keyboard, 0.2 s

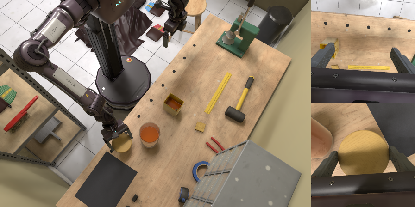R -134 1080 199, 30 85 -43, -82 0 -57, 99. L 109 811 644, 0 100 0, 58 0 81, 110. Camera 1157, 3 93 36, 100 -3 0

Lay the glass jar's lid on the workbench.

R> f17 x11 L> f17
